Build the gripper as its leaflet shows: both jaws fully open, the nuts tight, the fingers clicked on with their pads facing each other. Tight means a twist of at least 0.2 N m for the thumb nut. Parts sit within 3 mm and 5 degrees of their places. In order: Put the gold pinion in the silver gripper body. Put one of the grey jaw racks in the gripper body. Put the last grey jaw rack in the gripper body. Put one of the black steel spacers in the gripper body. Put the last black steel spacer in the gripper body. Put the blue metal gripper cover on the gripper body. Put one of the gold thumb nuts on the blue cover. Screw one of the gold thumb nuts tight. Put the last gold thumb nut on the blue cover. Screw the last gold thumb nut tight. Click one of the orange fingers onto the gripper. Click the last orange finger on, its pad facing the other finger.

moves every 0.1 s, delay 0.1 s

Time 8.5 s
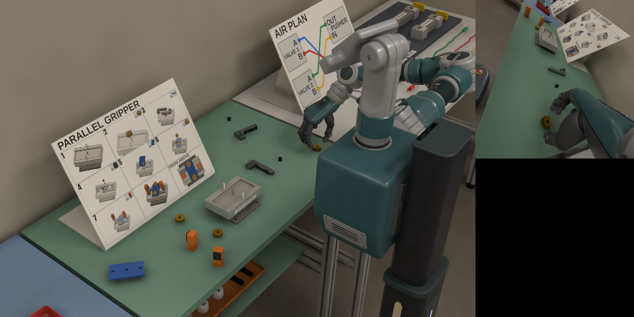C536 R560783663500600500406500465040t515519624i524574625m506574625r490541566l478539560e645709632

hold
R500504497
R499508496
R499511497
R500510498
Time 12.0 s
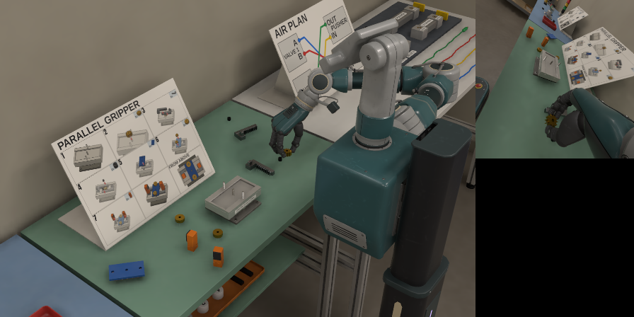C536 R534774635500600501411501455019t515528624i524562626m506562625r490542557l478541552e634721639

R465490459499496500500
R464489459500496500500
R464489459500496500500
R464490460500496501500
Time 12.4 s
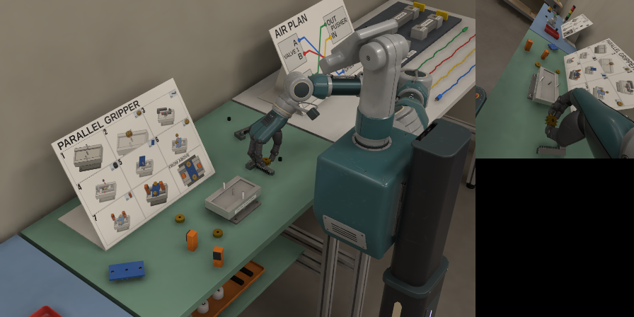C536 R518770618500600501414500450019t515528624i524562626m506562625r490542556l478541551e617730644

R465490460500495501500
R466492461500496500500
R471500467500497500500
R479510476500498500500
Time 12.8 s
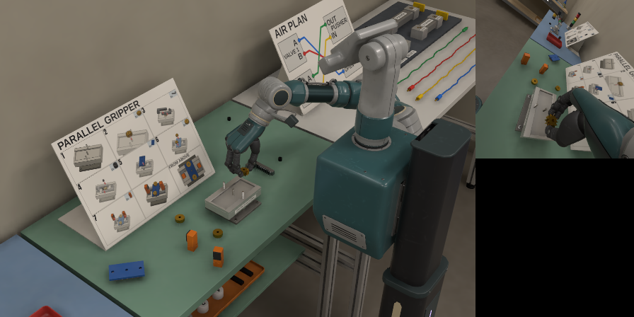C536 R502766602500600501417500444019t515528624i524562626m506562625r490542556l478541551e594736646

R490515487
R498514495500499501500t502517495i499491497r499501499
R501508498
hold
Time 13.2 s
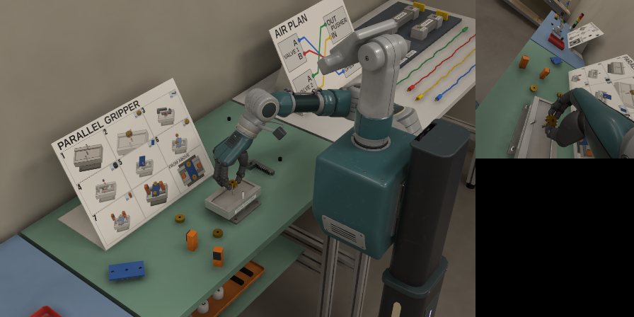C536 R497771595500600501418500442019t515528624i524562626m506562625r490543556l478541551e587740644

hold
hold
hold
R500500501500499500500
R501502502500497500500
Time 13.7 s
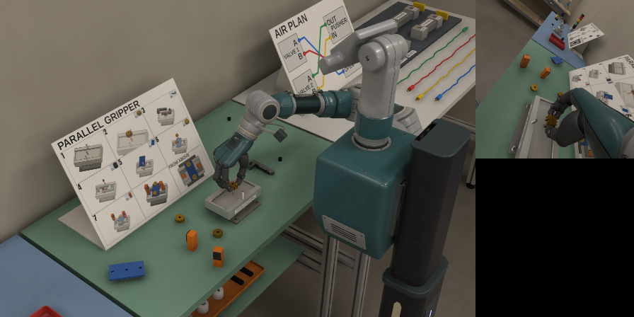C536 R497772595499600501419500442018t516528624i524562625m507562625r490543556l478542551e587741644

R501502501
R501502500
R500502499
R500502499
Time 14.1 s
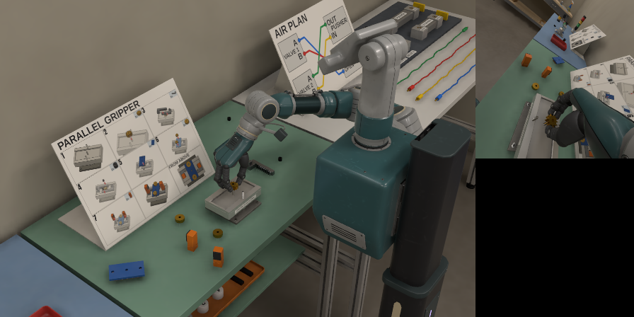C536 R497773596499600500420500440018t516528624i524562625m507562625r490543556l478542551e588741644

R500502498
R500503499
R500503499
R500503499
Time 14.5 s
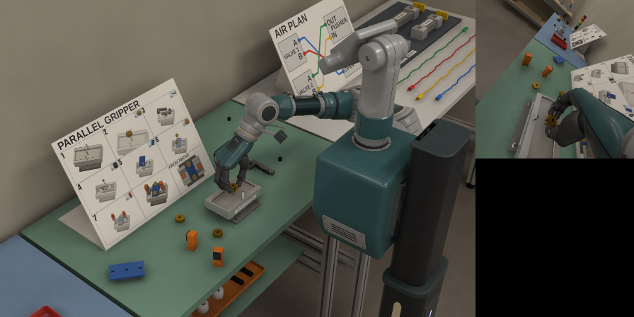C536 R497774596499600500420500440018t516528624i524561625m507562625r490543556l478542551e588741644

hold
R500501498
hold
hold
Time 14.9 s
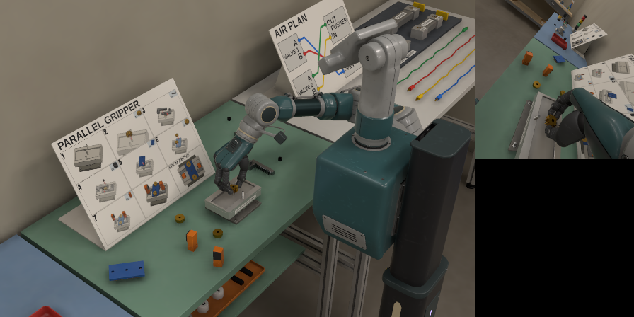C536 R497775596499600500420500440018t516528624i524561625m507561625r490543556l478542551e588742644

hold
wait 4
R500503498
R500507498
R500509498500499499500e502500500
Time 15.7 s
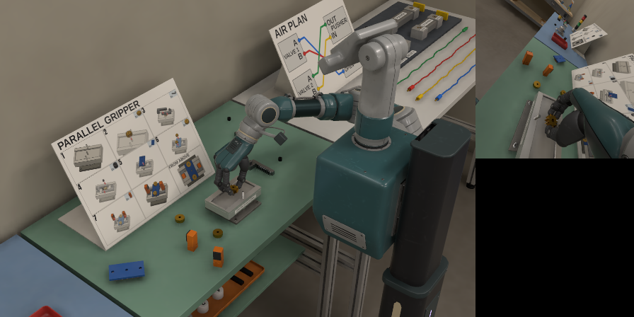C536 R497776596499600500420500440018t516528624i524561625m507561625r490543556l478542551e588742644

R500508498t502515496i498492498m499494498
R500505498
Rt502516495i498492497
Rt502519494i498491497m500493497
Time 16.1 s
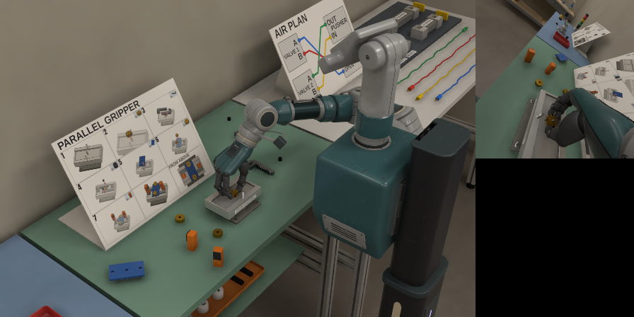C536 R497779596500600500421500439019t516528624i524561626m506561625r490543556l478542551e588742643

Rt502521493i498490496m500492496
Rt502519494i499491497m500493497
Rt502521494i499490497m500492497
Rt502518494i499491497m500493497
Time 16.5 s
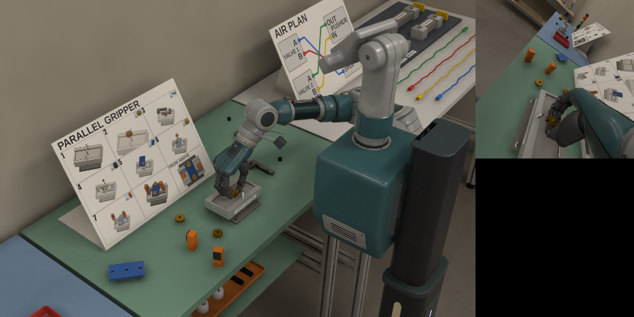C536 R497779596500600500420500439018t516528624i524561625m506561625r490543556l478542551e588742643

Rt502520494i498490497m500492497
Rt501516495i498492497m500493497
Rt500506499i499497499m500498499
Rt500499500i500501500m500501500
Rt500499500i500501500m500501500
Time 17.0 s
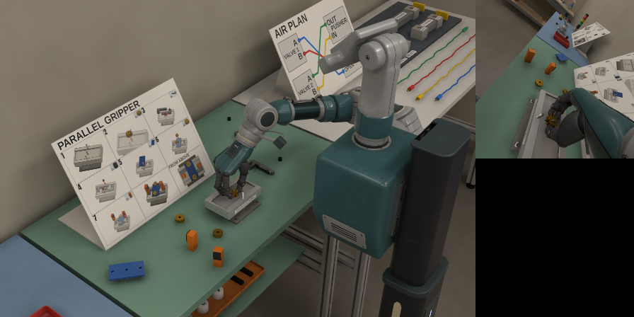C536 R497779596500600500420500439019t515527624i524561625m506561625r490543556l478542551e588742643

Rt501499500i500502500m500502500
Rt501498500i500503500m500503500
Rt501495500i500508500m500507500r500499501l500499501
Rt500489500i500512500m500512500r500499502
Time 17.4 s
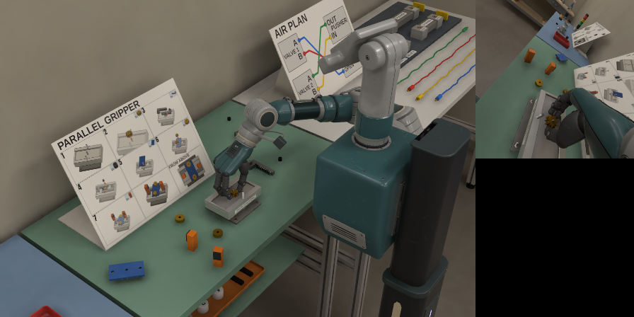C536 R497779596500600500421500439025t515525624i524565625m506565625r490543556l478541551e588742643

Rt500487499i500511500m500511500r500498506l501498505
Rt499489499r500499504l501499504
Rt500498500l501498504
Rt500504500r500498503l501499503
